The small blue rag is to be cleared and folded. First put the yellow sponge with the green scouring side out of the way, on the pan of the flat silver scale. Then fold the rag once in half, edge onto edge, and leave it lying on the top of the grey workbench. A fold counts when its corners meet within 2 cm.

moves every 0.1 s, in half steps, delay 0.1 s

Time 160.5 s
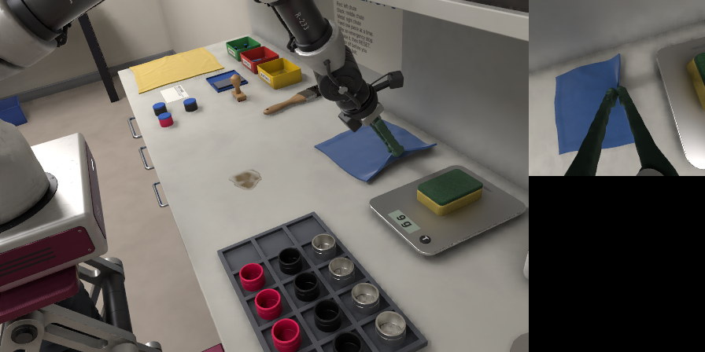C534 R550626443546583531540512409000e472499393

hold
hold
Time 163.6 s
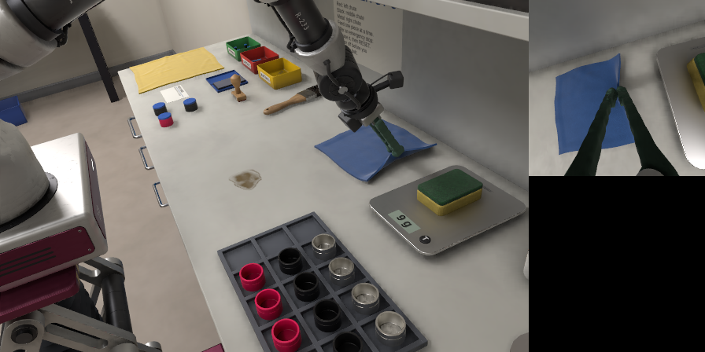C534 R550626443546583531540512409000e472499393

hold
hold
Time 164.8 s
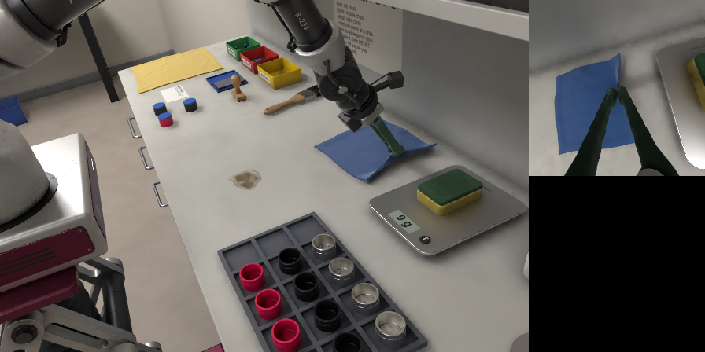C534 R550626443546583531540512409000e472499393

hold
R493494507500500497500
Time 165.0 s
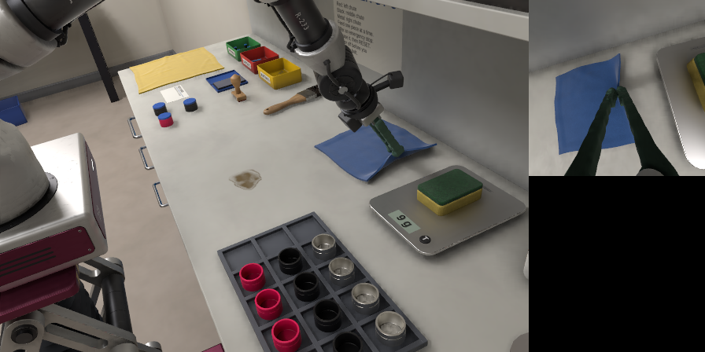C534 R550626443546583531540512409000e472499393

R489490518497500494500
R483488535493502493500
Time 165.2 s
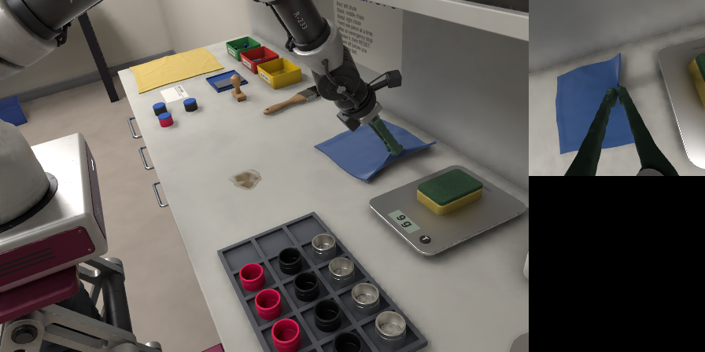C534 R549625444547583531540511409000e472499393

R477488546492502491500
R474492554490500493500
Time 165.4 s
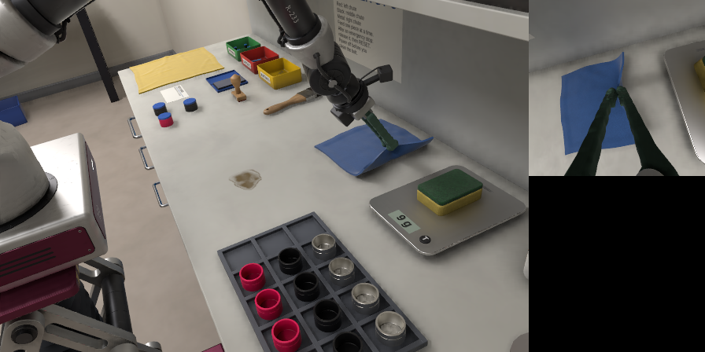C534 R548624449549582529540508409000e469497399

R473500557489500494500
R472504561492502497500
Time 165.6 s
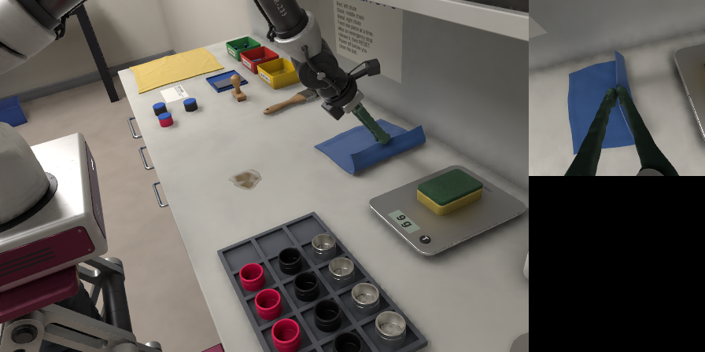C534 R545624455551582526540504409000e466496409

R471504560493502498500
R471504560
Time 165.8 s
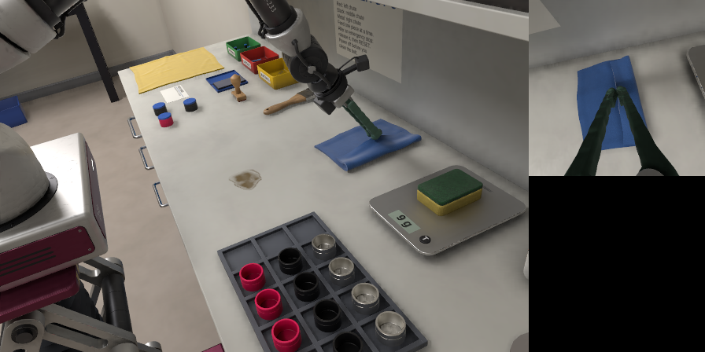C534 R542624463552582524540501408000e461497419

R472504558
R472508555
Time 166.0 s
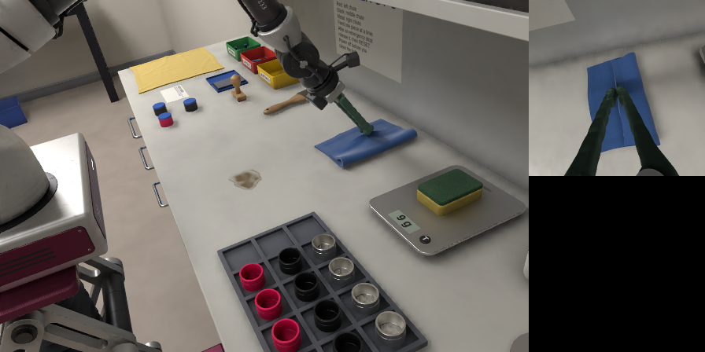C534 R538625471552582523540500408000e454498431

R474510551499502501500
R481510536
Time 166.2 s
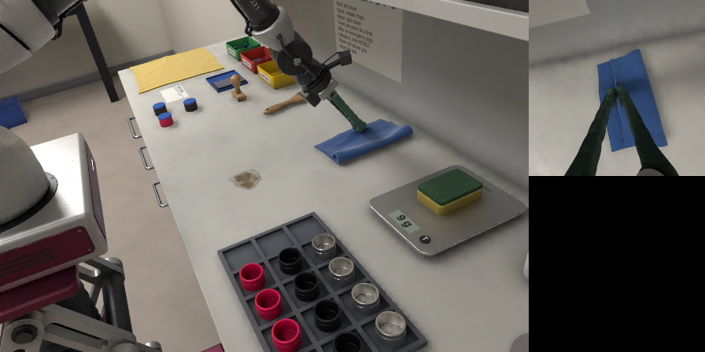C534 R535627477552583522540500408000e450500437

R488510522500500500500
R494506508
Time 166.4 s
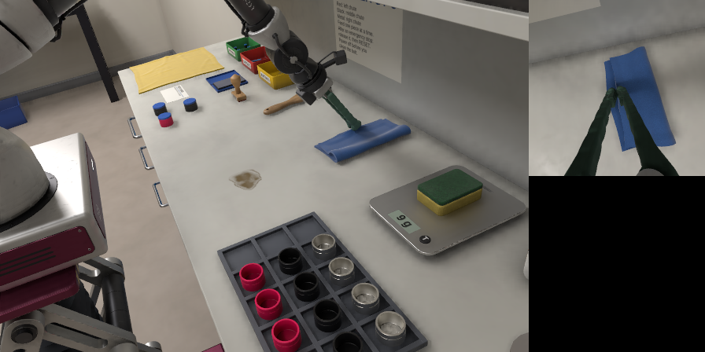C534 R534628480552583522539499408000e449501439

hold
hold
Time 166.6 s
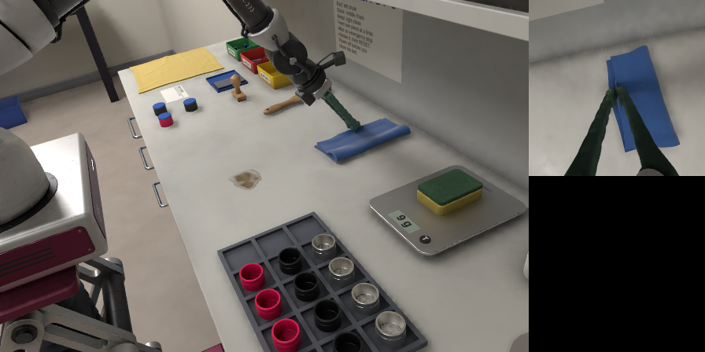C534 R534628481552583522540500408000e448503441

R496498496
hold
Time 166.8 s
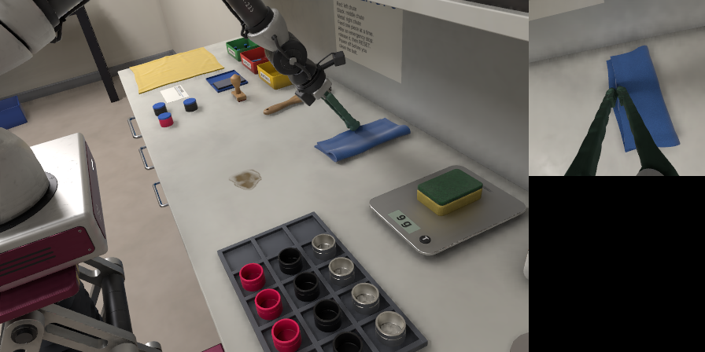C534 R534628481552583522540500408000e448503441

hold
hold
hold
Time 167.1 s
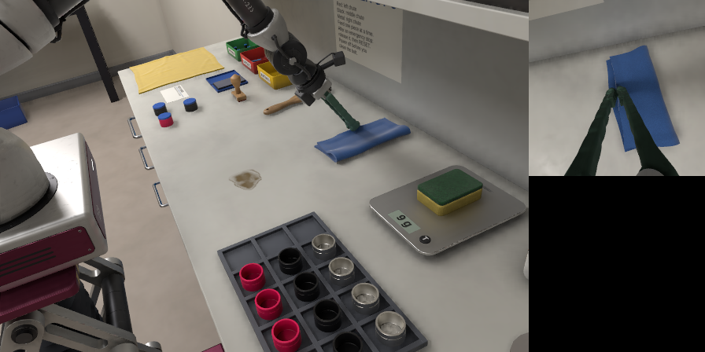C534 R534628480552583522540500408000e448502440

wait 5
R493488495500500500540
R486476494500500500540
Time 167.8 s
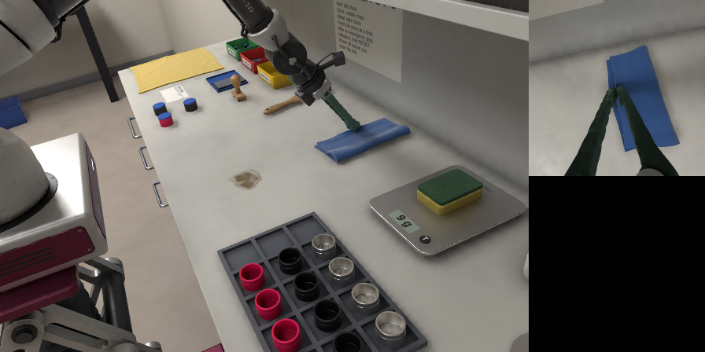C534 R534628480552583522540500408000e448502440

R471460486500500500540
R456452475500500500540
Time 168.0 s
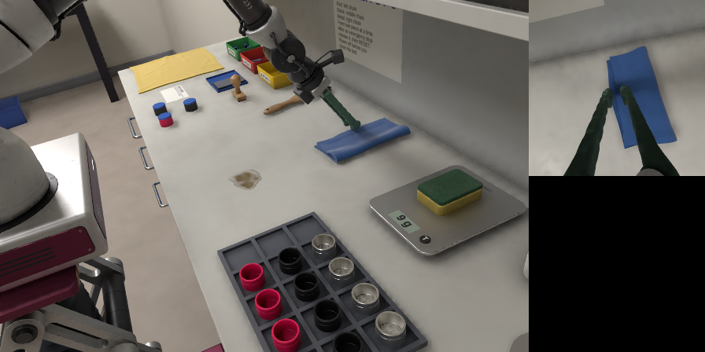C534 R533626480551583522540500408027e447500440

R439450461500500500540
R427454447500500500537
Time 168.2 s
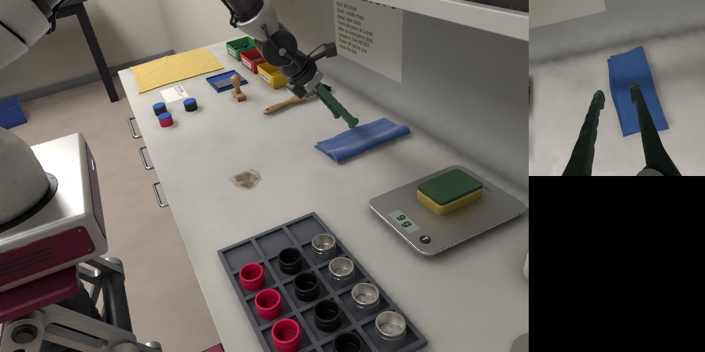C534 R528621478552583522540500408059e445493438

R430460447
R440468455
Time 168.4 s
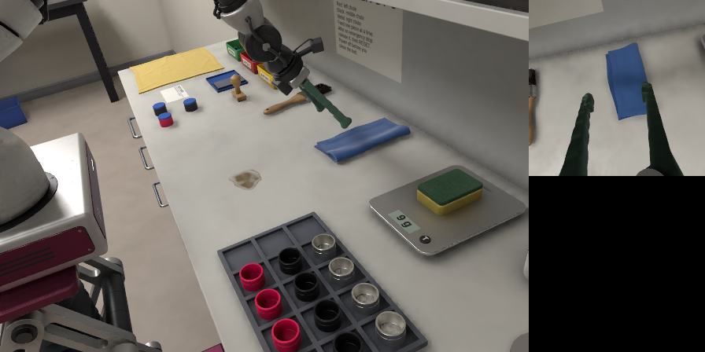C534 R520616472552583522540500408096e443485433

R457478468
R472488482
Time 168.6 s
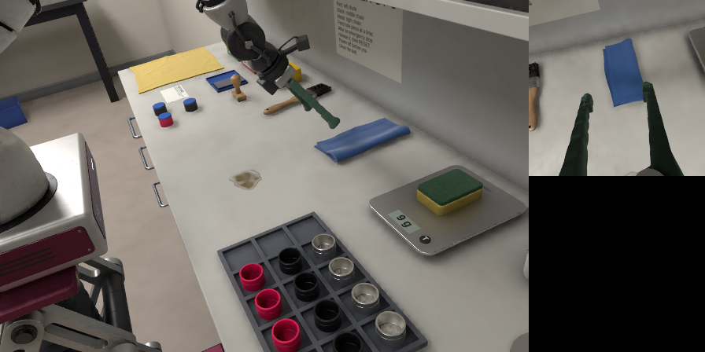C534 R513611466552582523540500408096e440477429

R486494491
hold
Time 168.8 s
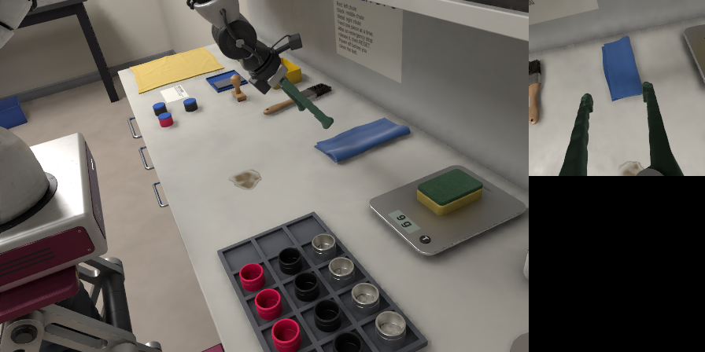C534 R511611465552583522540500408096e440476428

hold
hold
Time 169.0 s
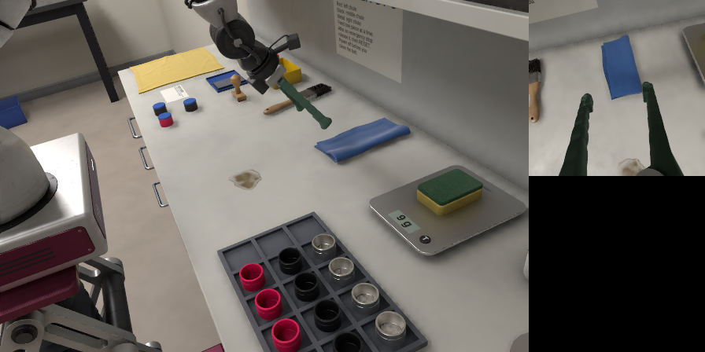C534 R511610465552583522540500408096e439476428

hold
hold
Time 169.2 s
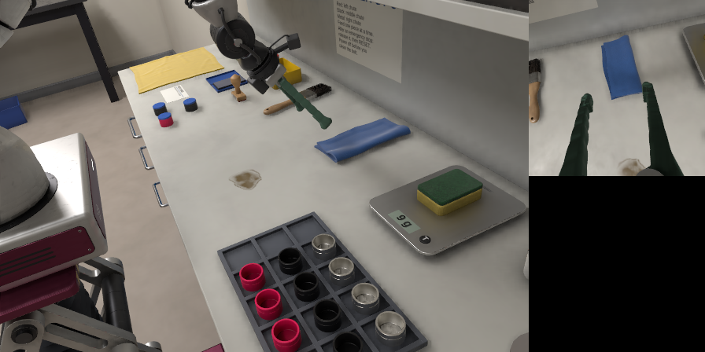C534 R511610465551583522540500408096e439476428

hold
hold
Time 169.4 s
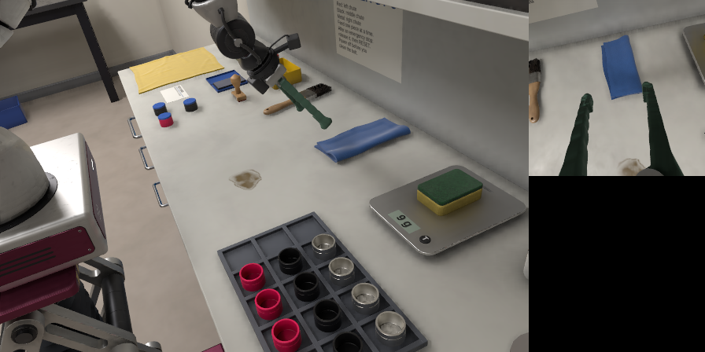C534 R511610465551583522540500408096e439476428

hold
hold
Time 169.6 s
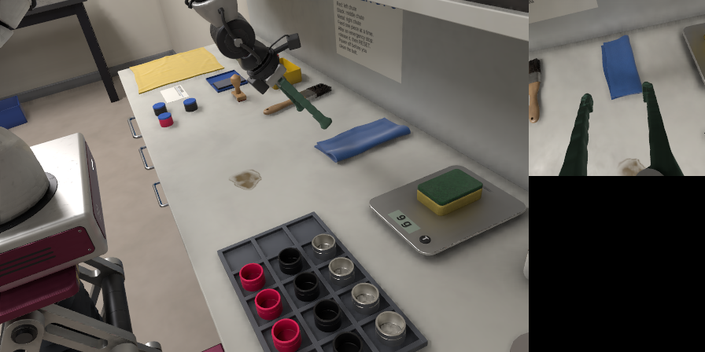C534 R511610465551583522540500408096e439476428

done
